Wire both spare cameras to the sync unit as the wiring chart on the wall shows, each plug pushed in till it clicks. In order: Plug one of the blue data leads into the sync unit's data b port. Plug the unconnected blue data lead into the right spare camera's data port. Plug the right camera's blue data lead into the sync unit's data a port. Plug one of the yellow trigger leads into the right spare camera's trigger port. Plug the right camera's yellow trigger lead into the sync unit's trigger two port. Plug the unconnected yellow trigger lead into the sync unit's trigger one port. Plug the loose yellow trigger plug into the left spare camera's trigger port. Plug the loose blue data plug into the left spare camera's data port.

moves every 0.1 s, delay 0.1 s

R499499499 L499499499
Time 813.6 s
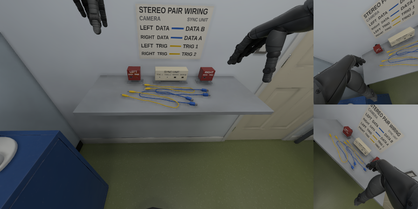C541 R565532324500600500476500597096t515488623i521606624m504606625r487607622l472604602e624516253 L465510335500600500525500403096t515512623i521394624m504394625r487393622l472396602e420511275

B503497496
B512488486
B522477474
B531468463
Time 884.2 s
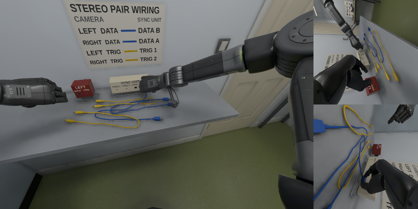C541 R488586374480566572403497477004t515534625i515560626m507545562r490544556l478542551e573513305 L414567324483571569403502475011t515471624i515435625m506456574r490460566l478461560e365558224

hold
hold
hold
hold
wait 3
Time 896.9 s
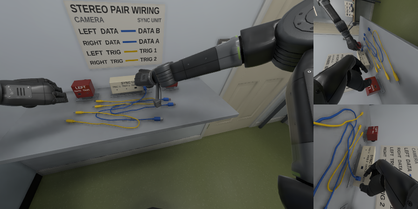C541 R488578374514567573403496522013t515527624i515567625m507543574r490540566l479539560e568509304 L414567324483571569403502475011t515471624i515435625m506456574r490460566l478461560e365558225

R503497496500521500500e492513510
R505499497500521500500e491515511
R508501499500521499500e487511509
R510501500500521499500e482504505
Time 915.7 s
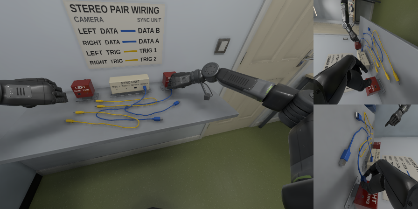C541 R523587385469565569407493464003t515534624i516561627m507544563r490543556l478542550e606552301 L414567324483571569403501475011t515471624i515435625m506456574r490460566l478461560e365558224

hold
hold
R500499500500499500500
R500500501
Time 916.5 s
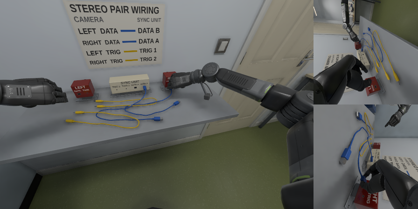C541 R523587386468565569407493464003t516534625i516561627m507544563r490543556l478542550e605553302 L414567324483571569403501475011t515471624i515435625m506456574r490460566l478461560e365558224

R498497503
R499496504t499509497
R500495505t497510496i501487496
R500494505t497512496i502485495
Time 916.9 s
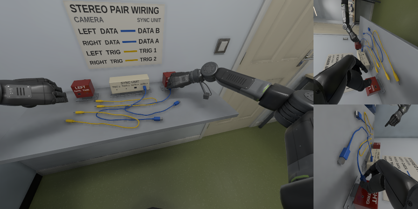C541 R522587387468566568407493463002t519536624i516562627m507544563r490543556l478542550e604553303 L414567325483570569403501475011t515471624i515435625m506456574r490460566l478461560e365558225

Rt496512496i502482494
Rt496513495i503480492
Rt496515495i504478492
Rt496516494i504477491
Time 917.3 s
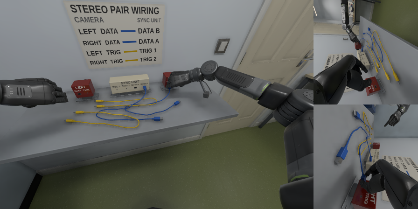C541 R521586388468566568407493463001t519537624i515562626m507545563r490543556l478542550e603552303 L414567325483570569403501475011t515471624i515435625m506456574r490460566l478461560e365558225

hold
Rt495515494
Rt496520492i505473489l501500501
R502499502t497526488i507467484
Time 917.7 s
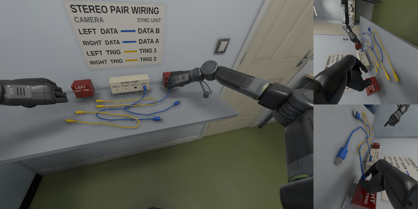C541 R521586388468566568407493463001t519537623i515562626m507545563r490543556l478542550e603552303 L414567325483570569403501475011t515471624i515435625m506456574r490460566l478461560e365558225

R503499500501500501500i507466483
R504500498504500502500e506501496
R504501497507500502500
Rt497527487
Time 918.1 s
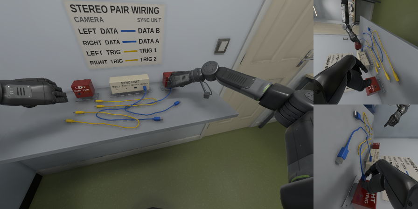C541 R522586387467562571407493463001t517536624i515561626m507545563r490543556l478542551e606553301 L414567324483571569403501475011t515471624i515435625m506456574r490460566l478461560e365558225

R501499498503500501500
Rt500524490i506471487m500501500
R500499499501500500500t501521492i505474489l500500499
Rt503524490i506472487
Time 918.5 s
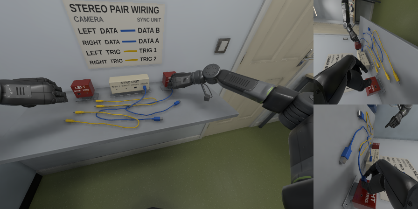C541 R523586386466560572407493463002t513536624i515560626m507545563r490543556l478542551e606553300 L414566324483571569403501475011t515471624i515435625m506456574r490460566l478461560e365558225

Rt503528487i506468484
Rt504529487
hold
Rt504522491i504474489
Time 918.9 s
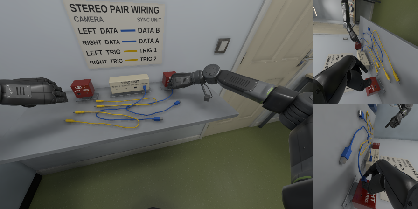C541 R523586386467560573407493463002t512536623i517560626m507545563r490543556l478542550e607553300 L414566324483571569403501475011t515471624i515435625m506456574r490460566l478461560e365558225

Rt504516495i502481493m500500499
Rt504513496i501484495
Rt504513496i502484494
Rt504517494i503481493
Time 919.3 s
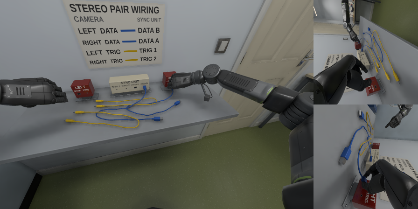C541 R523586386466560573407493463003t512535624i515560626m507545562r490543556l478542550e607553300 L414566324483570569403501475011t515471624i515435625m506456574r490460566l478461560e365558225

Rt504520492i504478491m500500501
Rt504523491i504476490
Rt505526489i505474488
R500499499497502500500t505524491i503476490
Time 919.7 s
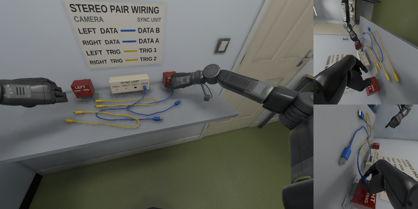C541 R523586387466560573407493463002t512535624i519559626m507545563r490543556l478542550e606553300 L414566324483571569403501475011t515471624i515435625m506456574r490460566l478461560e365558225

R499498498492504501500t505515495i499484494m500500499
R499497499488506502500t506514496i502485495
R499498499487507502500
R500498500490506501500t504515495i502485495
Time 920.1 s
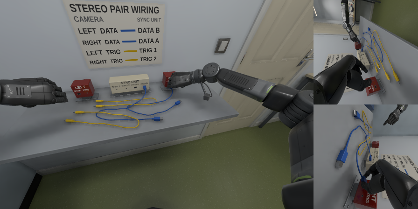C541 R522586386469567567406488469003t514534624i516560626m507545562r490543556l478542550e605551301 L414566324483570569403501475011t515471624i515435625m506456574r490460566l478461560e365558224

Rm500500501
hold
hold
hold
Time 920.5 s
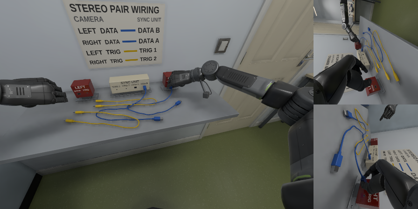C541 R523586386472572564405486474003t515534624i515560626m507545563r490543556l478542550e605550302 L414566324483571569403501475011t515471624i515435625m506456574r490460566l478461560e365558224

R500498498500498498500
R500498497500497497500
R499498497501498497500
R500499498
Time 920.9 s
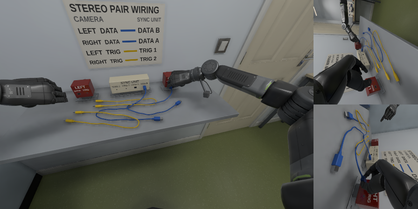C541 R522586386472572563405488472003t515534624i515560626m507545563r490543556l478542550e604549302 L414566324483571569403501475011t515471624i515435625m506456574r490460566l478461560e365558224

hold
hold
hold
R500498499501497497500
R500497499501495494500
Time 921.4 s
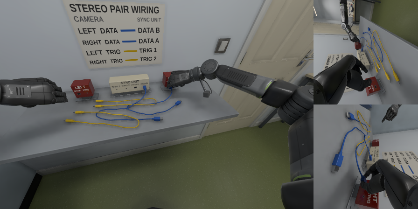C541 R522586385473572563405491469003t515534624i515560626m507545563r490543556l478542550e604549302 L414566324483571569403501475011t515471624i515435625m506456574r490460566l478461560e365558224

R499497499501495495500
R500498499
hold
hold
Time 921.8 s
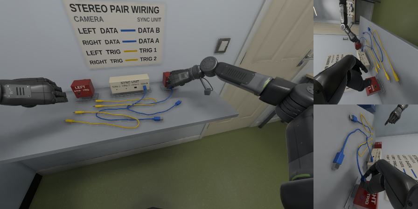C541 R522586385473573563406495466003t515534624i515560626m507545563r490543556l478542550e602548303 L414566324483571569403501475011t515471624i515435625m506456574r490460566l478461560e365558224

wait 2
R500499500501500499500
R500499500501499499500
R500499501
R500499501
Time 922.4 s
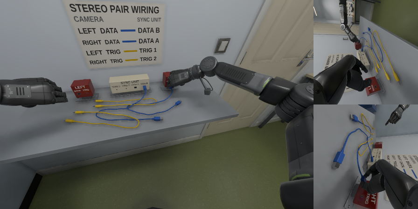C541 R522586386473573563406496465003t515534624i515560626m507545563r490543556l478542550e602548304 L414566324483571569403501475011t515471624i515435625m506456574r490460566l478461560e365558224

R499499502
R499498502
R499498503e496496502
R500498503
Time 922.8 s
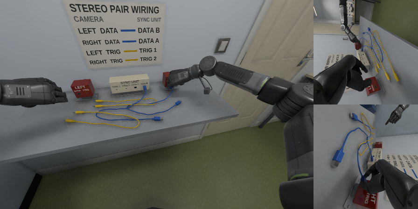C541 R522586387473573563406496465003t516534624i515560626m507545563r490543556l478542550e601548304 L414566324483570569403501475011t515471624i515435625m506456574r490460566l478461560e365558224

R500497503t501515495
R500499503t500518493i503482493l500500501
R499499503t501521492i504479491
R500499502t501524491i505476490
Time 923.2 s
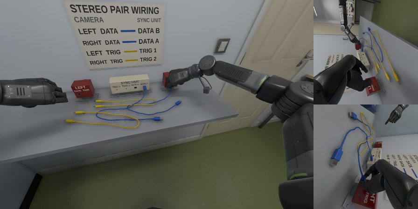C541 R521586388473573563406496465003t516535624i516560626m507545563r490543556l478542551e600548305 L414567325483570569403501475011t515471624i515435625m506456574r490460566l478461560e365558225

Rt502526489i505473488
Rt502529487i506471486
Rt502530486i506469485
Rt503533484i507467483
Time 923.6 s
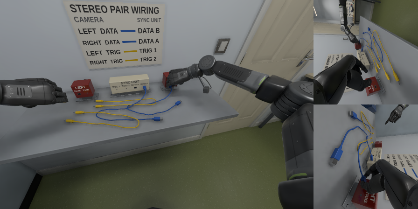C541 R521586388473573563406496465002t516535624i516560626m507545563r490543556l478542551e600548305 L414567325483571569403501475011t515471624i515435625m506456574r490460566l478461560e365558225

R502499500i507466482
R502499501
R502499503
R501499504
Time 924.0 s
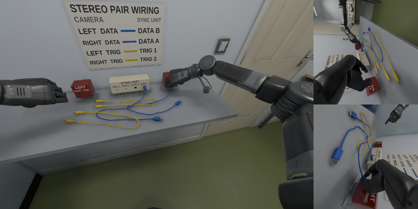C541 R522586389473573563406496465002t516536624i516560626m507545563r490543556l478542551e600548305 L414567325483570569403501475011t515471624i515435625m506456574r490460566l478461560e365558225

R501499505
R500499506
R500499507
R500499507
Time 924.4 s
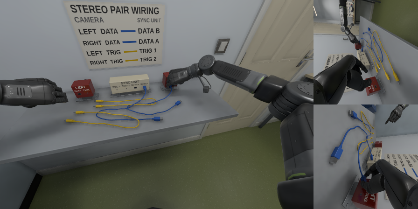C541 R522586390473573563407496465002t516536624i516560626m507545563r490543556l478542551e599548307 L414566325483570569403501475011t515471624i515435625m506456574r490460566l478461560e365558225

R500499508
R500499509
R500500509
Rt501532484
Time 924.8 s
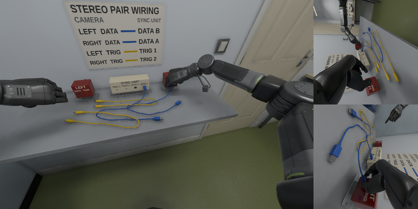C541 R521586391473573562407496464002t517536624i516560626m507545563r490543556l478542551e597549307 L414566325483570569403501475011t515471624i515435625m506456574r490460566l478461560e365558225

hold
R501500505
R501500500
R501500498
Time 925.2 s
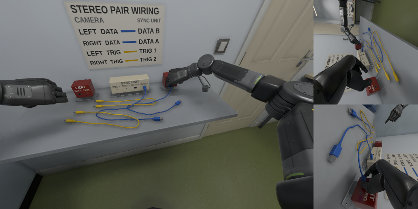C541 R521586390473573563406496465002t516536624i516560626m507545563r490543556l478542551e598549307 L414567325483570569403501475011t515471624i515435625m506456574r490460566l478461560e365558225

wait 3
Rt501525489i505473488
Rt500509497i501490497
Rt500499500i500501500
Rt500499500i500501500
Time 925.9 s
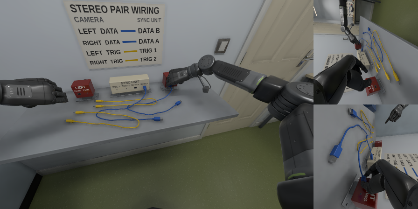C541 R522586390473573563406496465004t515534624i515561626m507545563r490543556l478542551e599549306 L414567325483571569403501475011t515471624i515435625m506456574r490460566l478461560e365558225

Rt500499500i500501500
Rt500498500i500501500
Rt500495500i500504499m500500502r500499501l500499501
Rt500493500i500506499m500501504r500500503l500500503
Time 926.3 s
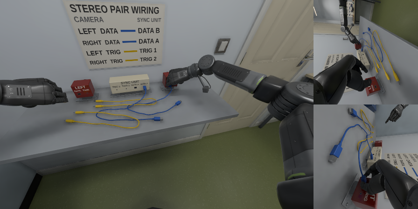C541 R522586390473573563406496465008t515532624i515564626m507545563r490543556l478542551e599548306 L414567324483571569403501475011t515471624i515435625m506456574r490460566l478461560e365558224

Rt500495500i500504499m499499505r500499504l500499504
Ri500501500m499498507r500497505l502497504
R501498499r500498506l501498505
R501496498m500499504
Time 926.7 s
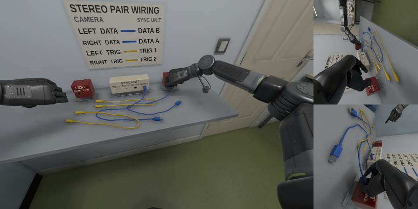C541 R522586390473573563406496465014t515527624i515568625m506543571r490540562l479539557e599548306 L414567324483570569403501475011t515471624i515435625m506456574r490460566l478461560e365558224

R502493497m500500502r500500502
R502489495500503499500m500500502r500500502l501500501
R502486492501507499500m500500502
R502485489502512499500
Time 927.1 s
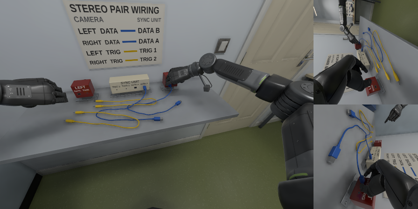C541 R523582388478573565404497471013t515527624i516567625m506543574r490540566l479539559e601546304 L414567324483571569403501475011t515471624i515435625m506456574r490460566l478461560e365558224

R502487488502517499500e512475487
R501488488503520499500e508468487 Le500501501
R500489488503520499500e503463487
R500495487503520499500e498467490
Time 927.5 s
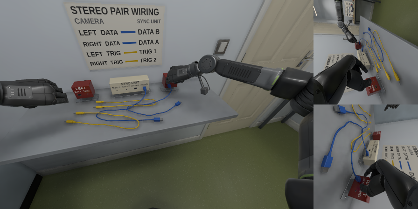C541 R524578384497570571400500497013t515527624i516567625m506543574r490541566l479539559e604535299 L414567324483571569403501475011t515471624i515435625m506456574r490460566l478461560e365558225

R499495488503519499500e495472493
R500500485502519499500e499491497
R501502484502520499500e500505502
R502504485503522499500
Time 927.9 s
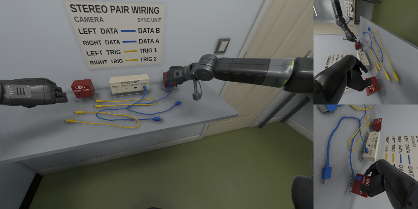C541 R524578379515568572402501519013t515527624i516567625m506543574r490541566l479539559e604529297 L414567324483571569403501475011t515471624i515435625m506456574r490460566l478461560e365558225

R502504487504522499500
R501504486504522499500
R500504485504522499500
R500504484504522499500
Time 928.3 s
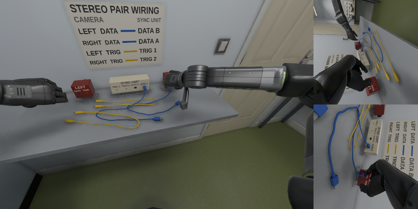C541 R526580374536564567412501547013t515527624i516567625m506543574r490541566l479539559e600531301 L414567325483571569403501475011t515471624i515435625m506456574r490460566l478461560e365558225

R500505484503521499500
R502507484503519498500
R503510483502517498500e479496511
R504514481502512499500e485499508
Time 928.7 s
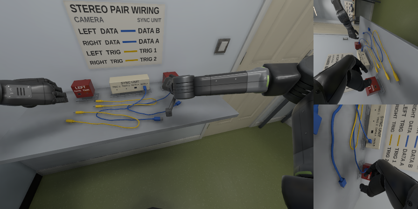C541 R527583367554561558427500568013t515527624i516567625m506543574r490541566l479539559e592530306 L414567324483571569403501475011t515471624i515435625m506456574r490460566l478461560e365558225

R504517481
R504517484500502500500
R503514488
R502508493
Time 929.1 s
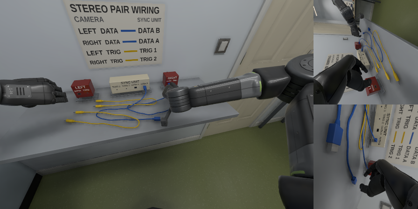C541 R528589361557561555431499572013t515527624i516567625m506543574r490541566l479539559e591532307 L414566324483570569403501475011t515471624i515435625m506456574r490460566l478461560e365558225

hold
hold
hold
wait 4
R504504501500501500500
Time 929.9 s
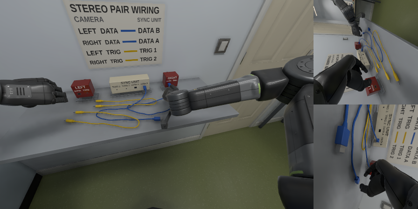C541 R528590360557561555431499572013t515527624i516567625m506543574r490541566l479539559e591532307 L414567324483571569403501475011t515471624i515435625m506456574r490460566l478461560e365558225

R506510503500502499500
R507514503
R505513503500501500500
R504510501
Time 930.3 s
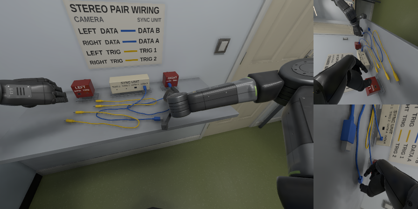C541 R530596362559560554433500574013t515527624i516567625m506543574r490541566l479539559e591535308 L414567324483571569403501475011t515471624i515435625m506456574r490460566l478461560e365558225

R502508500
R501504499
hold
Rt500502500i500497499
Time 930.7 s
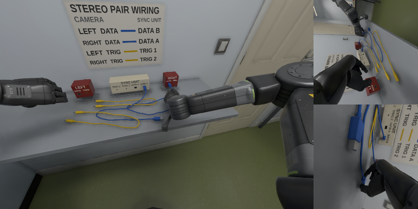C541 R530597362559560554433499574013t515527624i515567625m506543574r490541566l479539559e591536309 L414567325483570569403501475011t515471624i515435625m506456574r490460566l478461560e365558225

Rt501507499i501493498m500500498r500500498l500500499
Rt501509498i501490498m500500497r500500497l500500497
Rt503515496i503484496m500500497
Rt503522492i504477491m500500497r500500497l501500497
Rt503522491i505476489m500500497r500500497
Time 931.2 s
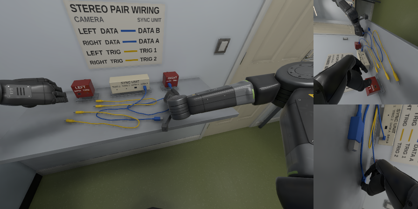C541 R530597362559560554433499574002t515534622i516561624m506543571r490540563l479539556e591536309 L414567325483571569403502475011t515471624i515435625m506456574r490460566l478461560e365558225

Rt503522491i505476489m500500497l501501498
R501500498t503522491m500500497r500500497l500500498
Rm500500497l500500498
R501499499m500500497r500501497l500500498
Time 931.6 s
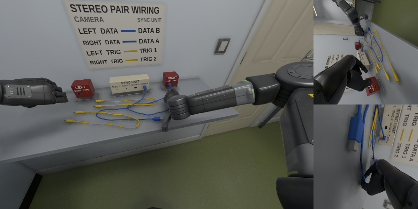C541 R530597362559560554433500574001t515535622i516560624m507543567r490540559l479539554e591536309 L414567325483571569403501475011t515471624i515435625m506456574r490460566l478461560e365558225

R502497499
R501493498m500501498l500501499e500492498
R500487497t502515495i503482494m500501498r499501498l500501499e499489497
R498482496t501507498i502490497e500489497
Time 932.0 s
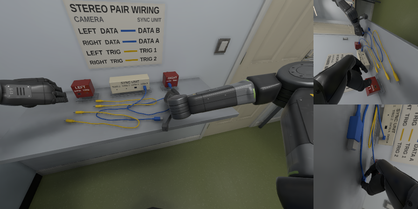C541 R530594362559560554433500574002t515535623i516560624m507544564r490541557l479540552e590534308 L414566324483570569403501475011t515471624i515435625m506456574r490460566l478461560e365558225

R498481496m500501499r500501499l500501499
R499482497i502491497r500502499
R500492498i501491497
Rt501510497i501490497l500501500
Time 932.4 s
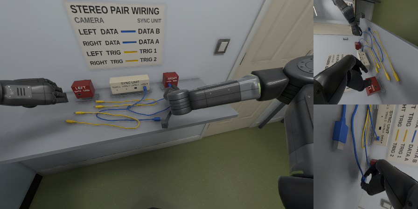C541 R530589361559560554433500574004t515534623i516560624m507545563r490543556l478541551e591532307 L414567325483570569403501475011t515471624i515435625m506456574r490460566l478461560e365558225

hold
hold
hold
hold
hold
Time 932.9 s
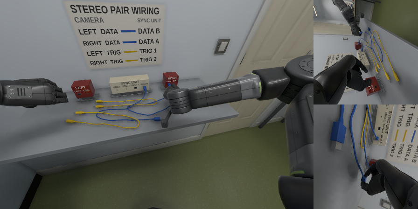C541 R530589361559560554433500574004t515534623i516560625m507545562r490544555l478542551e591532307 L414567325483570569403501475011t515471624i515435625m506456574r490460566l478461560e365558225

R501499499
R499498499500499500500
R495494499500496500500
R489489500500492500500
R483484501500486501500
R477482501500481501500
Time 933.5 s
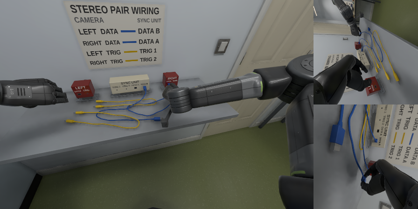C541 R526587361555560558427500569004t515534623i516560625m507545562r490544555l478542551e592531306 L414567325483571569403501475011t515471624i515435625m506456574r490460566l478461560e365558225

R475482500500479501500t501511497i502488496
R473485500500479501500t501515496i502485495e505494495
R470491500500479501500t502518494i503482493e501496498
R467497500500478501500t502521492i503480492e497499501
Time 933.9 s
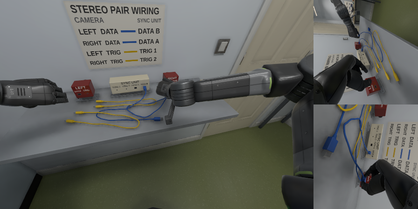C541 R515581362536561571411499546003t515534623i516560625m507545562r490544555l478542551e593529305 L414567325483571569403501475011t515471624i515435625m506456574r490460566l478461560e365558225

R467500501499478501500t503523491i504477490
R468500502499479501500t503525489i505475488
R468499502500479501500
R467498502500478501500i502475488
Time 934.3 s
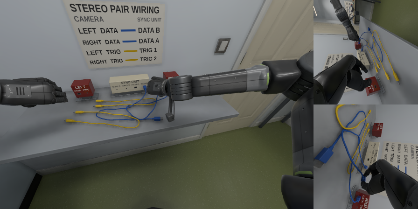C541 R501580363514562577402499519002t513535623i518559625m507545563r490544555l478542551e591529306 L414566324483571569403501475011t515471624i515435625m506456574r490460566l478461560e365558225

R466498502500478501500t506525489
R465499502499479501500e482490505
R465502502499480501500e476488506
R469504505500482501500e473486505
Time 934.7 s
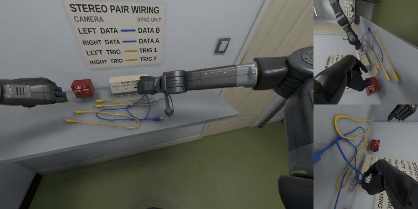C541 R484581365489563577401499486002t514535623i516559624m507545563r490544555l478542551e584526308 L414567324483570569403501475011t515471624i515435625m506456574r490460566l478461560e365558225

R478508510500487501500e476491505
R487510514500493501500e478495505
R494511515t505523490i504477490e484498504
R498509513t504516494i503484494e486500504
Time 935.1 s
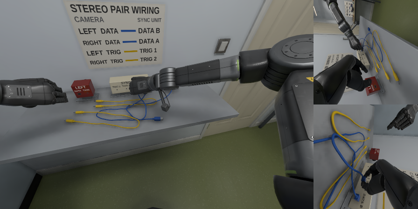C541 R477584369479562575403498475002t514535623i516559624m507545563r490544555l478542551e575523310 L414567324483571569403501475011t515471624i515435625m506456574r490460566l478461560e365558224

R499504509t503509497i500490497e491499502
R500501506
Rt503510497
hold
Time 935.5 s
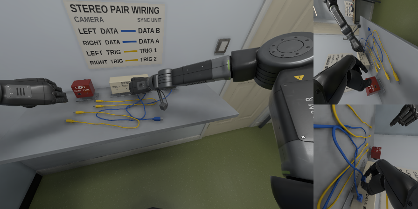C541 R476586373479562575403498475003t516534623i516560625m507545563r490544555l478542551e572523311 L414567324483570569403502475011t515471624i515435625m506456574r490460566l478461560e365558224

hold
hold
hold
hold
hold
